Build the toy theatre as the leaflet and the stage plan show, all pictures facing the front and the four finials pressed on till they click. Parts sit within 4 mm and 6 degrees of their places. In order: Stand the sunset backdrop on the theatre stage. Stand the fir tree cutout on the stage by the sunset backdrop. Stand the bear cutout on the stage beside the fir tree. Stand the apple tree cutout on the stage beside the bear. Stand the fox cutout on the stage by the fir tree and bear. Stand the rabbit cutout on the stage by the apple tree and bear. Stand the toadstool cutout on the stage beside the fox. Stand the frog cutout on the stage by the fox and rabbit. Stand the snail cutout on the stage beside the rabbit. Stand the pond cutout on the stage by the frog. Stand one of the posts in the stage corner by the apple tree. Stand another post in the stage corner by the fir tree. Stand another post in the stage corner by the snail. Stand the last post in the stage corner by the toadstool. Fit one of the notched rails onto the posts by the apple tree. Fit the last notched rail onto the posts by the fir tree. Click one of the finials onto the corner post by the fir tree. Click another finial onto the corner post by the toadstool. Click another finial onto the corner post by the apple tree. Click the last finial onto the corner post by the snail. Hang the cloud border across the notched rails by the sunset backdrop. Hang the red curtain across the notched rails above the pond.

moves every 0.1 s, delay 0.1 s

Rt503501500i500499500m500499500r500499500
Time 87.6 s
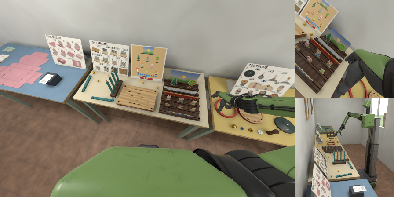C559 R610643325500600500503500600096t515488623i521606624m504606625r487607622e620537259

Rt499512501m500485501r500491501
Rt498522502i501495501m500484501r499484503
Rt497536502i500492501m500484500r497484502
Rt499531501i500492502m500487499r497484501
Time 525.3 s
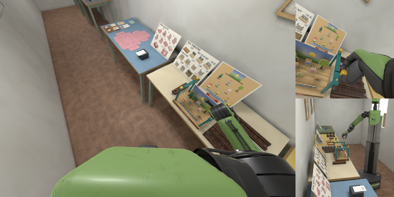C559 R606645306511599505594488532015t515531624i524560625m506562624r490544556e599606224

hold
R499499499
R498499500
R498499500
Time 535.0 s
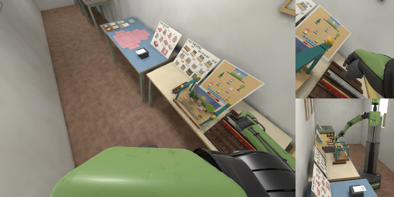C559 R656665305525597508578475558017t516544623i521578625m504573626r491533567e611591223

R539507486502493499500
R538505484502493499500
R536504482502493499500
R534501481502493499500
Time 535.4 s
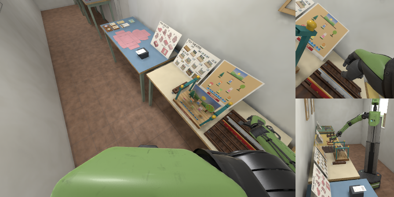C559 R672668298525596513571473565017t516544623i521578625m504573626r491533567e612589223

R532499479502494499500
R528498480502495498500
R522498482502496499500
R515498486502497499500
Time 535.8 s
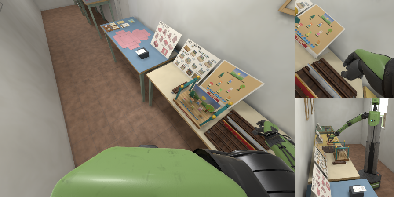C559 R685668290525595518564470570017t516544623i521578625m504573626r491533567e612588225

R510498490502498499500
R506499495
R503499497
hold
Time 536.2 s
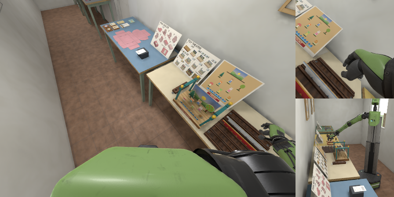C559 R689667286525594521562468571017t516544623i521578625m504573626r491533567e612589226

R501499499
hold
hold
hold
R500502500
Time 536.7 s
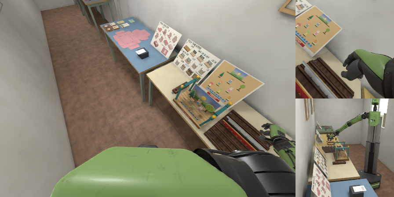C559 R689667286525594521562468571017t516544623i521578625m504573626r491533567e612589226

R500507500e499508501
R499516500500499500500e500516500
R500523500e500523500
R501528500e498528503
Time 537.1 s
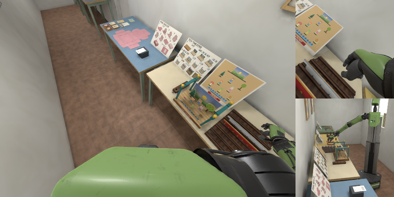C559 R689668286525594521562467572017t516544623i521578625m504573626r491533567e612588227

R500528500e497528503
R500527501e498527502
R500524500e499524501
R500524500e499524501
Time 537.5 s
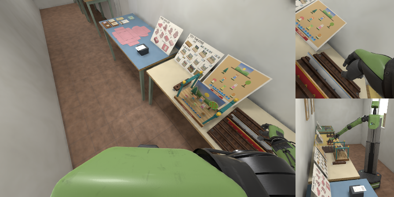C559 R689669286526594521562467571017t516544623i521578625m504573626r491533567e611590227

R501523500e500523500
R501520501e502520498
R500513501e504513496
R500505500
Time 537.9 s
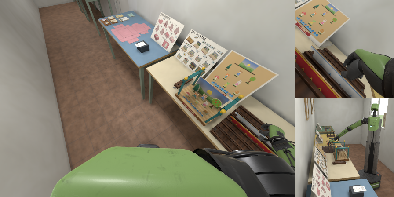C559 R689668286526594521562467571017t516544623i521578625m504573626r491533567e611589227

hold
hold
hold
hold
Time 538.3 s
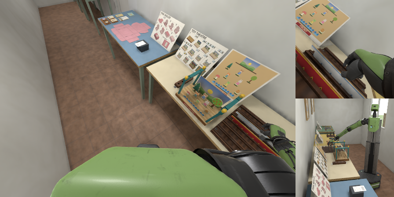C559 R689667286525594521562467572017t516544623i521578625m504573626r491533567e612589226

R500502500
R500507500e500507500
R499515500e500515500
R500521501e500522500
R501523501e500523501
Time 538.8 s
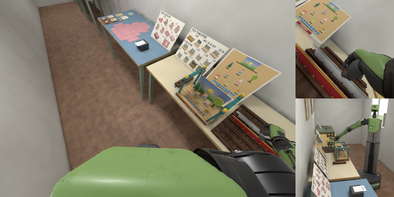C559 R689667286525594521562467572017t516544623i521578625m504573626r491533567e612589226

R500521500e500521500
R500513500e501513499
Re500505500
hold
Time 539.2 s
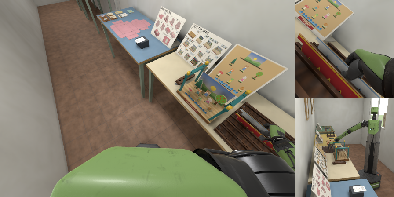C559 R689667286525594521562467572017t516544623i521578625m504573626r491533567e612589226

hold
hold
hold
Rt504518491i500493501m499492501
Ri500494501m499494501
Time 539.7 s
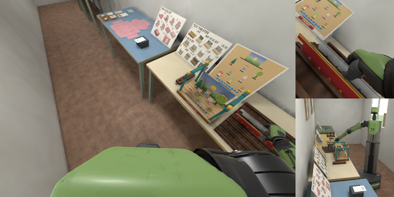C559 R689667286525594521562467572017t516544623i521578625m504573626r491533567e612589226

Ri500493501m499493501
Rt501506496i500491500m500491499
Rt501508494
Rt501510492i500490499m501491499
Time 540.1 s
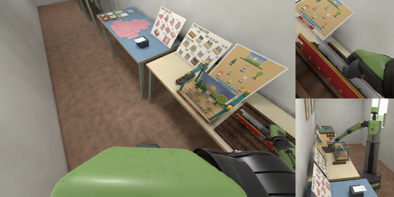C559 R689667286525594521562467572000t520558616i521572627m503566627r491533567e612589226

Rt502514489m501491498
Rt502517487
Rt501519487
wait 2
R500498500
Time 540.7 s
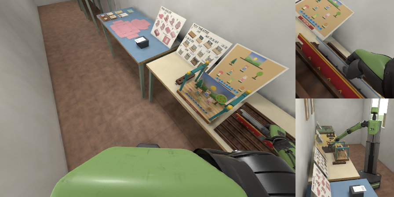C559 R689667286525594521562467572000t520559615i522571627m504565628r491533567e612589226

R500492500e500492500
R500483500e500483500
R499475500e501475499
R499470500e503471498
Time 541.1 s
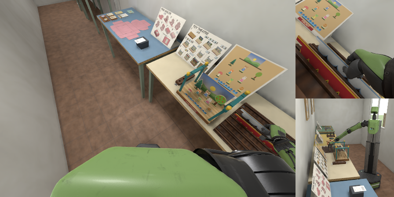C559 R689667286525594521562468572000t520559615i522571627m504565628r491533567e612589226

R499472500e502472498
R499476500e501476499
R499478500e499478500
R499481500e498482502
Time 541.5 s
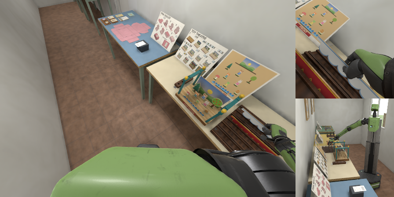C559 R689666286525595521562468572000t520559615i522572627m504565628r491533567e613588226

R499488500e497489503
hold
hold
hold
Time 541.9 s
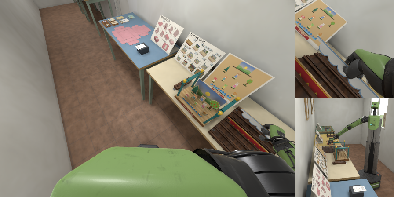C559 R689668286525594521562467572000t520559615i522572627m504565628r491533567e612589226

hold
hold
R500497500
R500492500e500492500
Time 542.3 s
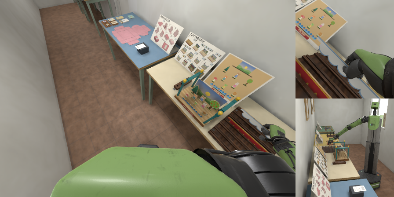C559 R689667286525594521562467572000t520559615i522572627m504565628r491533567e612589226

R500487500e499487500
R499487500e499487501
hold
hold
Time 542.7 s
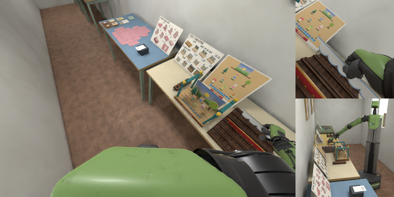C559 R689667286525594521562467572000t520559615i522572627m504565628r491533567e612590226

hold
hold
hold
R496497511500500499500
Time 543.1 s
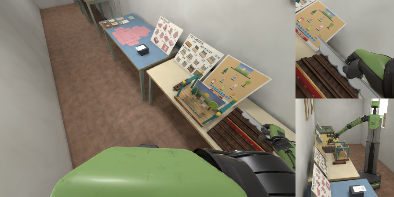C559 R689668286525594521562467572000t520559615i522572627m504565628r491533567e612589226

R492494523500499498500
R487490537500499496500
R483486544500499496500
R479483548500499495500
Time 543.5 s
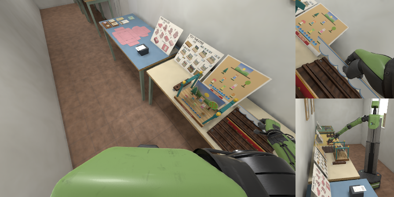C559 R685665297529593521560465572000t520559615i521572627m504565628r491533567e612589228

R477481547500499495500
R474480545500499496500
R473478542500499496500
R473476541501500496500
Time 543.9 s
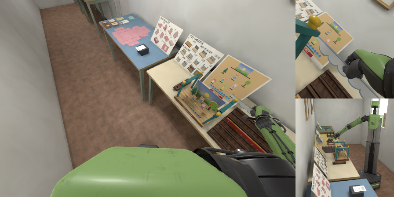C559 R676657316534592521557462573000t520559615i521572627m504565628r491533567e612590231

R472474539501500497500
R470473536501500497500
R468472533
R465474531
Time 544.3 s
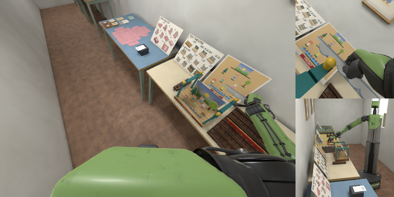C559 R664646331538590522555459573000t520559615i522572627m504565628r491533567e611592235

R461476529500499499500
R458477527500498500500
R456479525500499501500
R454480522500499503500
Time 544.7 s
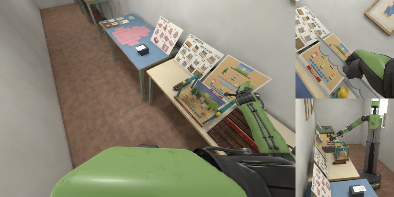C559 R648636343539589523554458573000t520559615i521572627m504565628r491533567e608597240

R454481520500498503500
R453484517499498504500
R453490515499499506500
R458500512498500508500
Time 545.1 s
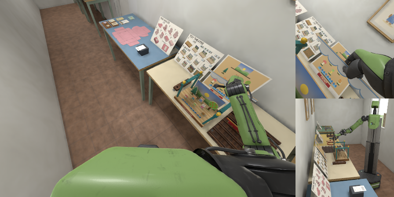C559 R629629351534591522555461574000t520559615i521572627m504565628r491533567e601604248

R467508509498500508500
R478511505498500506500
R487510503499500505500
R493508501
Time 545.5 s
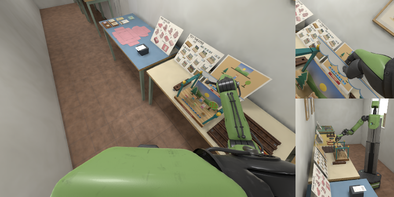C559 R617632354525595520558469575000t520559615i521572627m504565628r491533567e593610254

R495505501500501502500
hold
R498501501500500501500
R499501500
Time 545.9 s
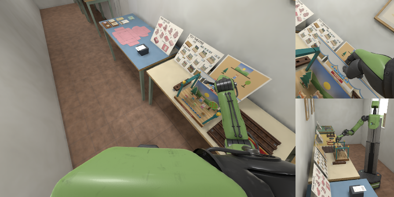C559 R615633355523595520560470575000t520559615i521572627m504565628r491533567e591612255

hold
hold
hold
R500503500
R500506499500500501500
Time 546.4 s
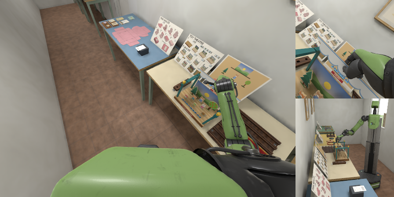C559 R615634355522595520560471575000t520559615i521572627m504565628r491533567e591612255

hold
R500501499500500500500
hold
R500500500
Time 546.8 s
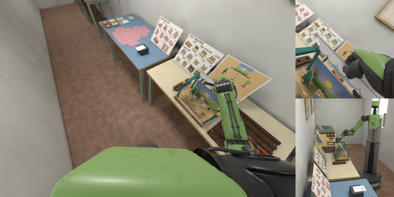C559 R615635354522596520560471575000t520559615i521572627m504565628r491533567e590612254

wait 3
R499499501
hold
R499500500499499499500
hold
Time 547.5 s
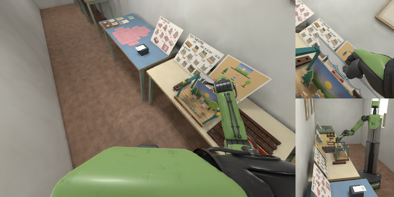C559 R615635355522596520560471575000t520559615i521572627m504565628r491533567e590612254

R500500499500500500500
hold
hold
R500500500
R500505500e500505500
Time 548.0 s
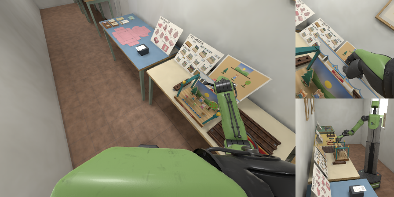C559 R615636354522596519559471575000t520559615i521572627m504565628r491533567e590612254

R500513500e500513500
R500520500e500520500
R499520501e500522501
R499515501e500517501
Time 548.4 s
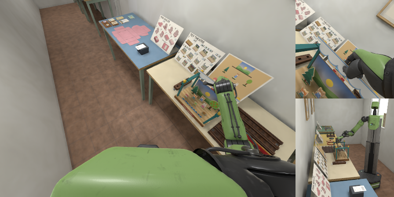C559 R615636354522596519559471575000t520559615i521572627m504565628r491533567e590612254

hold
hold
hold
R500501499
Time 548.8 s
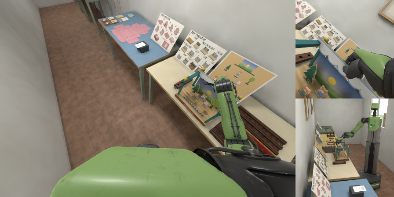C559 R615635355522596520559471575000t520559615i521572627m504565628r491533567e590612254

hold
hold
R500503500e500503500
R500506500e500506500
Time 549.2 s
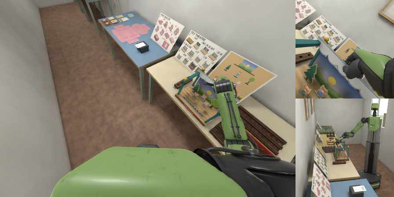C559 R615636354522596519559471575000t520559615i521572627m504565628r491533567e590612254

R500505500e500506500
hold
hold
hold
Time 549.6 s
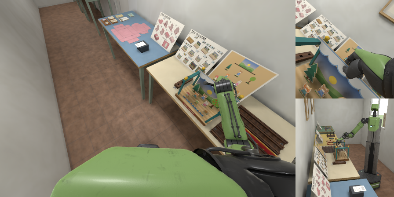C559 R615636354522596519559471575000t520559615i521572627m504565628r491533567e590612254

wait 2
R500501500
R500503500e500503500
R499504500e500505500
hold
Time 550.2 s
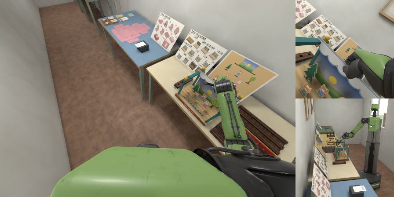C559 R615636355522596519559471575000t520559615i521572627m504565628r491533567e590612254

hold
hold
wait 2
Rt496484508i500504500m500507500
Rt493472511i500506500m500508500
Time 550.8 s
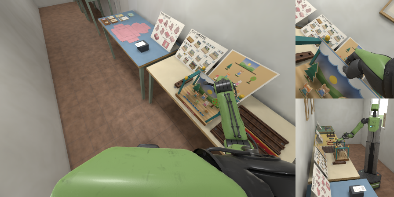C559 R615636355522596519559471575000t520560615i521572627m504565628r491533567e590612254

Rt492468511i500508500m500508500
Rt496479505i500504499m500505499
Rt500502499i500500499m500501498
Rt502511497i500499499
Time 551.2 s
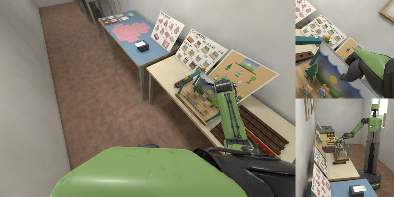C559 R615635355522596519559471575031t513530626i521579627m503573628r491533567e590612254

Rt503512497m500500498
Rt502507498i500500499
hold
Rt500502500
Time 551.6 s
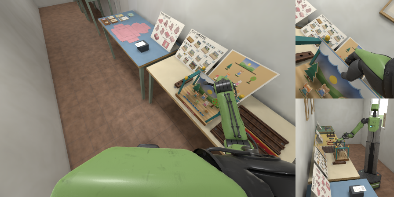C559 R615636355522596519559471575019t516542623i521577626m504573625r491533567e590612254

hold
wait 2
R500495500e500495500
R500487500e500487500
R500478500e501480500
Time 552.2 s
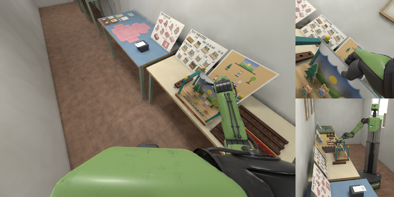C559 R615635355522596519559471575017t516543623i521577625m504574625r491533567e590613254

R500473499e501477500
R500472499e501476501
R500474500e500476500
R500480500e499478499
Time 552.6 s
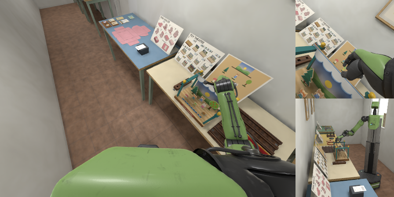C559 R615634354522595519559471575017t516543623i521577625m504574625r491533567e591613254

R500489500e499484499
hold
hold
hold
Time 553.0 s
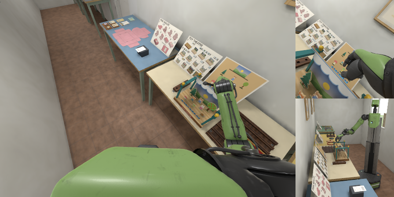C559 R615636354522596519559471575017t516543623i522577625m504574625r491533567e590612254

hold
hold
B500500494
B500500479
B500500460
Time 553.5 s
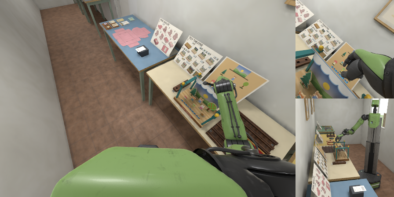C559 R615636354522596519559471575017t516543623i522577625m504574625r491533567e590612254

R502500498 B500500449
B500500450
B500500462
R498499501 B500500481
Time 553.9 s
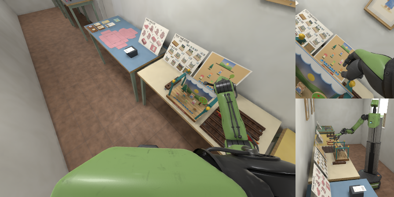C559 R615636354522596519559471575017t516543623i521577625m504574625r491533567e590612254

hold
R498499503
hold
hold
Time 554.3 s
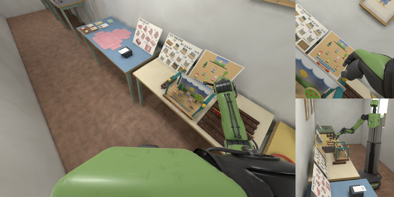C559 R615636354522596520559471575017t516543623i521577625m504574625r491533567e590612254

hold
R500500499
hold
hold
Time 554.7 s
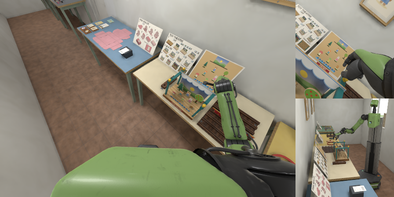C559 R615636355522596519559471575017t516543623i521577625m504574625r491533567e590612254

hold
hold
R511499497501500497500
R524499494501499494500
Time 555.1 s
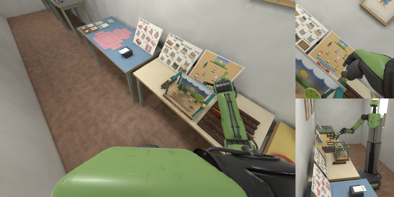C559 R615636354522595520559471575017t516543623i521577625m504574625r491533567e590612254

R537502488501499492500
R543508484501498492500
R542520480501498494500
R537531477500498497500
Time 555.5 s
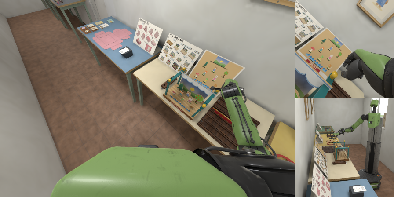C559 R631638349532592521554464576017t516543623i521577625m504574625r491533567e598607248

R532536474499498499500
R530536473500497500500
R529535471500497501500
R529534468500498502500
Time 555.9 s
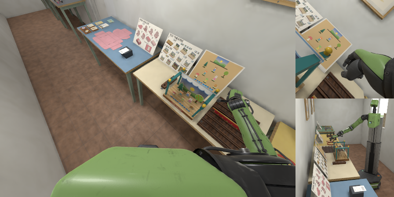C559 R644653338532592522551463578017t516543623i521577625m504574625r491533567e603603239

R528532465500498502500
R527531463500498503500
R525529461500498503500
R523525461500498503500
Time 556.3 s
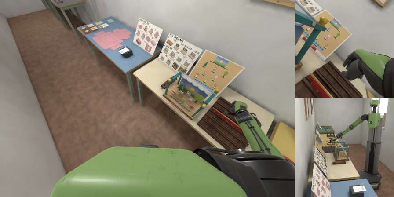C559 R656666324528593523550465580017t516543623i521577625m504574625r491533567e605600232

R519520464501498503500
R515516469501499503500
R510511478500500502500
R506507485500500501500
